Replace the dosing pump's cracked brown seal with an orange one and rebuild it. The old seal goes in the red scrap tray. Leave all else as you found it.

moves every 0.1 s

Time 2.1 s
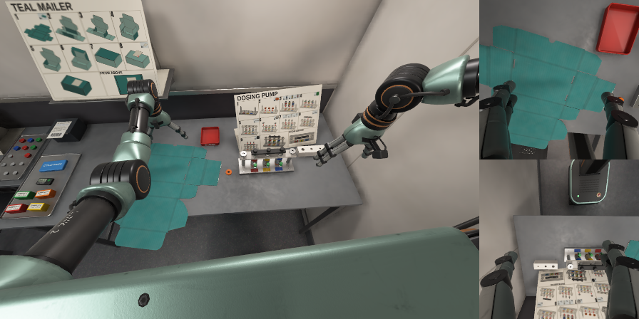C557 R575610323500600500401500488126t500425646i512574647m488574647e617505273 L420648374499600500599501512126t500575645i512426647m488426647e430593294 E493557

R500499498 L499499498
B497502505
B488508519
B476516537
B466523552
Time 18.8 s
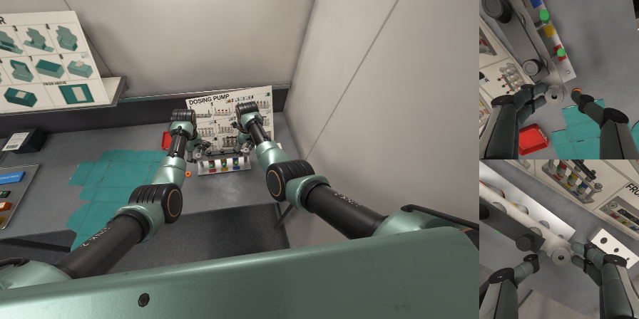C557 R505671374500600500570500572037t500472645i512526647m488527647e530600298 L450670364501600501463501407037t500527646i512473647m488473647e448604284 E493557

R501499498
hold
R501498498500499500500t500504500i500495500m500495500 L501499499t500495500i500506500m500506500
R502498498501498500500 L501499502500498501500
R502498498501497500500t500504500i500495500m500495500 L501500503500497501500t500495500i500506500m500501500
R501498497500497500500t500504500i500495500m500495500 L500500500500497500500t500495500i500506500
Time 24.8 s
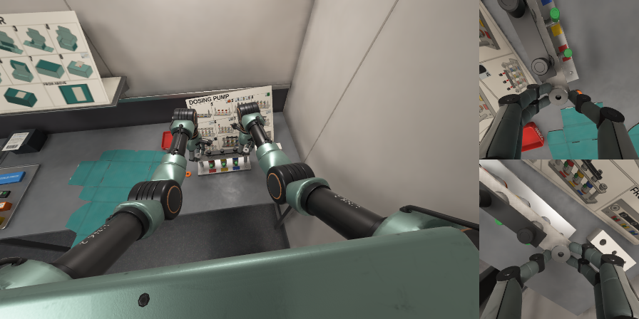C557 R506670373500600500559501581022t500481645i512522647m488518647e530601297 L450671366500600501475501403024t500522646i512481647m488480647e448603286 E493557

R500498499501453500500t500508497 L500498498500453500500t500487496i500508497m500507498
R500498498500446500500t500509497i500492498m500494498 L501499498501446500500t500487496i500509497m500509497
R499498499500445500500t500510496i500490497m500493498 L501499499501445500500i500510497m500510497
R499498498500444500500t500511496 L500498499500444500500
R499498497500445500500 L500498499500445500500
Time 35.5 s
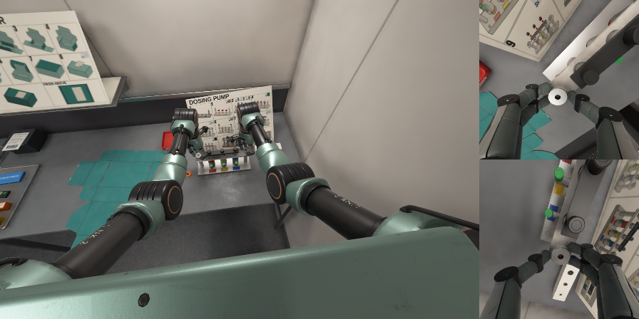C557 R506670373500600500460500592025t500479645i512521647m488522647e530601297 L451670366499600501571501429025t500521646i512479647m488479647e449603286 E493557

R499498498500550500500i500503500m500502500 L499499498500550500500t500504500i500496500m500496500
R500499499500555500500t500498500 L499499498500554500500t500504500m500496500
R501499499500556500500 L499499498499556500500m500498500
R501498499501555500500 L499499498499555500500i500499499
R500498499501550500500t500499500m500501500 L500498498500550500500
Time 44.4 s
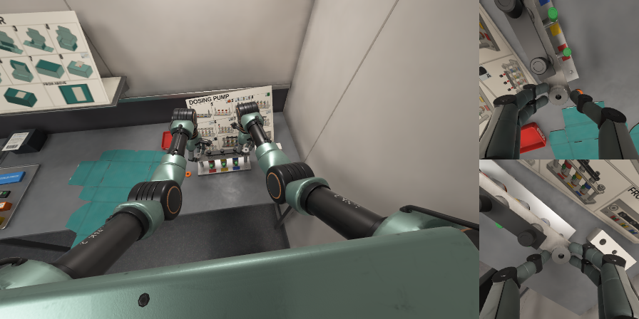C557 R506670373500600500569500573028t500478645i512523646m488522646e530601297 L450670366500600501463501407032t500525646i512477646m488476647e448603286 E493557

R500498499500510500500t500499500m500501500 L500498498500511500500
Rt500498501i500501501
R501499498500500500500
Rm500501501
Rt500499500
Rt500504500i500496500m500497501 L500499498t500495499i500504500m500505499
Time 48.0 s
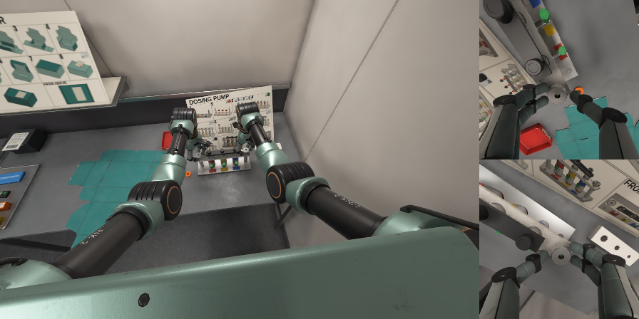C557 R506670373500600500572500570032t500475646i512524646m488524647e530601297 L450670365500600500459500409032t500525645i512476646m488476646e448603286 E493557

R501499499500499500500t500504500i500497500m500495500 L500499499500499500500t500496500i500504500m500503500
R501499498500498500500t500505500i500496500 L500499499500498500500t500495500i500505500m500504500
R500498498500497500500t500505500i500496500m500495500 L500500499500497500500t500495500m500504500
R500498498500496500500t500505500i500496500m500494500 L500500498501496500500t500495500i500499500m500504500
R500499498500490500500t500501500i500499500m500498500 L500499498501490500500t500501500i500499500m500504500
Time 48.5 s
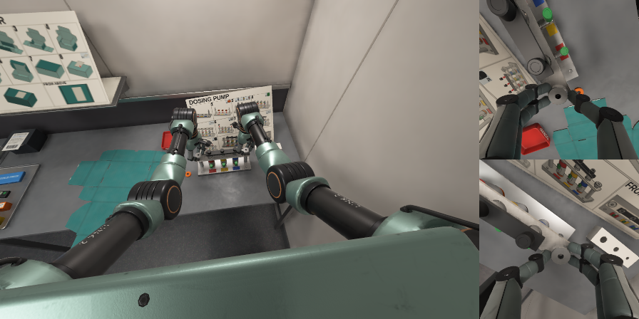C557 R506670373500600500569500573024t500480646i512521647m488520647e530601297 L450670366500600501464501407024t500521646i512479647m488480646e448603286 E493557

R500499498500481500500t500505498i500496499m500496498 L501500498500481500500t500501500m500504500
R500499498500465500500t500509496i500493498m500492497 L501500499500465500500t500495498i500504499m500502499
R500499497500451500500t500512495i500490496m500490496 L501499498500452500500t500491497i500507498m500505498
R500498497500446500500t500511496i500491497m500491497 L501498498500447500500
R500498498500445500500t500511496i500490497m500490497 L502498498501444500500t500493498i500505499
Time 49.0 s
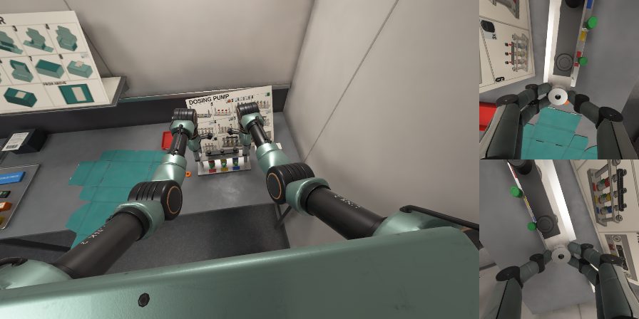C557 R506670373500600500505500600021t500481645i512521646m488519647e530601297 L450670365499600500532501405022t500520645i512480646m488481646e448603286 E493557

R500498498500444500500 L501498499501444500500t500492498i500505499
R499497498500444500500 L501498499501445500500t500491497i500506498m500507498
R499498498500463500500 L500498499500463500500t500490497i500508498
L500498499500487500500t500489496m500509497
Li500509497
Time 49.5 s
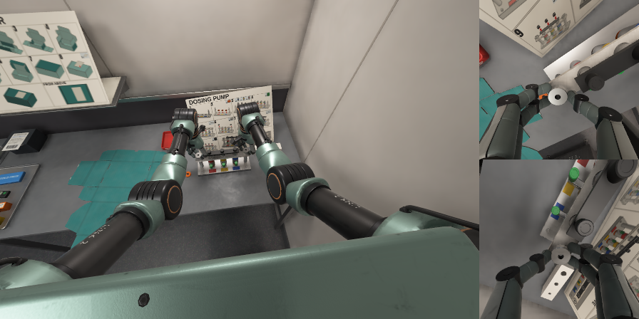C557 R506670373501600500437500577021t500481645i512520646m488519647e530601297 L451670365499600500588501452021t500519645i512480646m488481646e448603286 E493557

Lt500489496
R500498498500500500500
hold
hold
hold
R500498498500500500500
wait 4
R499498497500501500500t500506499i500495499m500495499 Lt500494498i500504499m500504499
R499498497500504501500t500499500i500499500m500499500 L499497499500503500500t500499500i500501500m500501500
R499498497500513501500t500499500i500501500m500501500 L499497499500513500500t500502500i500498500m500498500
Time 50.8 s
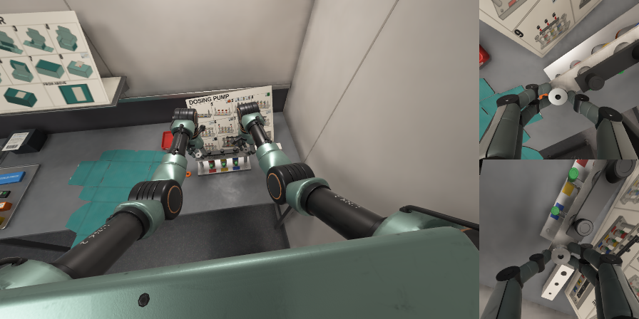C557 R506670373500600500438500579023t500480646i512521647m488519647e530601297 L451670365499600500587501450022t500520646i512480646m488481646e448602286 E493557

R499498497500524500500t500498500i500503500m500503500 L499498498501525500500t500502500i500497500m500497500
R499498497500538500500t500497500i500504500m500503500 L499499497500538500500t500503500i500496500m500496500
R500498497500550500500i500503500 L500500496499550500500i500498500
R500499498500556500500i500500499m500501499 L499499498500555500500i500499500
R500500499500557500500i500499500 L499499498500557500500t500501500i500499500m500499500
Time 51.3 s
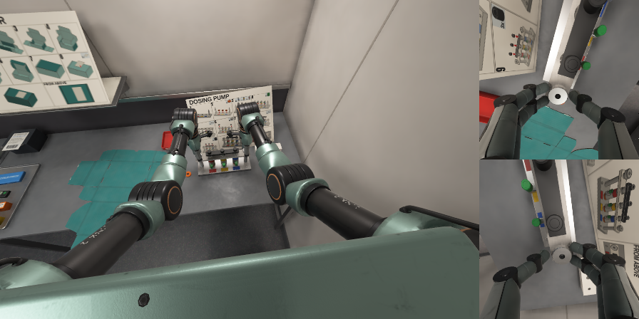C557 R506670373500600500510500599030t500477646i512524646m488523647e530601297 L450670365499600501528501404030t500524646i512477646m488477647e449603286 E493557

R500499499500555500500 L500499498500555500500m500499500
R500499499500551500500 L500499498499551500500t500501500
R500499499501532500500m500501500 L500499498500532500500
R500498498501511500500t500499500 L500499499500512500500
R500498498500502500500
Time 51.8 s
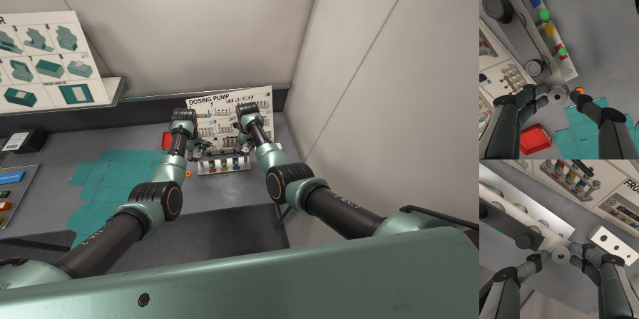C557 R506670373500600500571500570030t500476646i512523647m488524646e530601297 L450670365500600501459501409032t500525646i512476647m488476647e448603286 E493557

hold
hold
R501499498500498500500t500505500i500496500m500496500 L500498498500498500500t500495500i500504500m500504500
R501498498i500495500 Lt500494500i500505500m500505500
R500498498500498500500t500505500i500495500m500496500 L500498498500498500500t500494500m500505500
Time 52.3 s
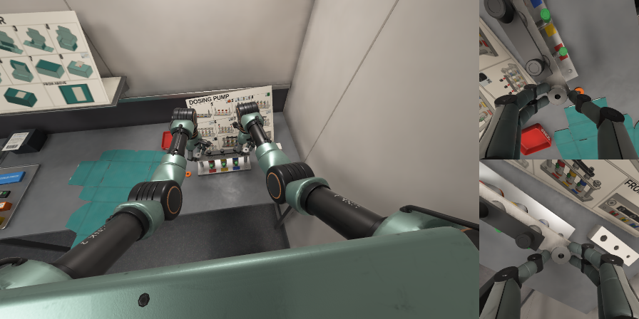C557 R506670373500600500571500571026t500479646i512522647m488522646e530601297 L450670365500600500461500408026t500521646i512478647m488479647e448603286 E493557

R500499498500496500500t500505500i500500499m500496500 L500499498500496500500t500494500i500501500m500505500
R500499498500489500500t500501500i500501499m500495500 L500499498500489500500t500496498i500503499m500502499
R500499498500481500500t500504498i500495498m500498499 L500499499501481500500t500492497i500506498m500506498
R500499498500466500500t500508497i500491498m500495498 L501499499501466500500t500488495i500510497m500509497
R500498498500451501500t500509497i500490498m500495498 L501498499500451500500m500509497
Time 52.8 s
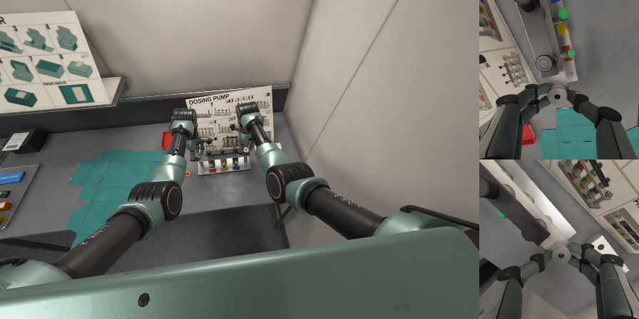C557 R506670373500600500553500585022t500481645i512522646m488520647e530601297 L450670365500600501483501401022t500519646i512479646m488480647e448603286 E493557

R500498498500444501500t500508497 L501498499500445500500t500487495i500510497m500509497
R500498498500442500500t500508497m500494498 L500498499501442500500
R499498498500443500500t500509496i500490497m500493497 L500498499501442500500
R499498499500447500500t500511496i500489497m500492497 L500498500500447500500
R498498498500467500500 L500498499500467500500
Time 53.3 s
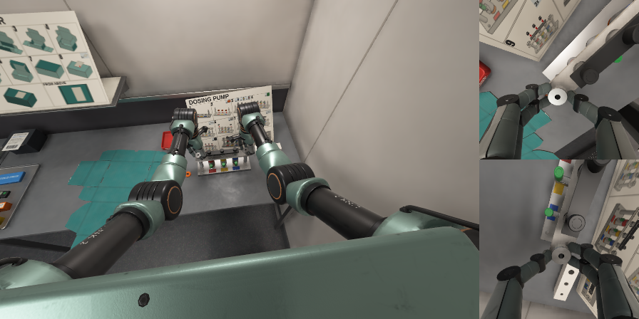C557 R506670373500600500446500584021t500482645i512521647m488519646e530601297 L451670365499600500582501442021t500519646i512480646m488481646e448602286 E493557

R498498498500487500500
R498498497 L499498499501498500500
hold
hold
R500498498500500500500
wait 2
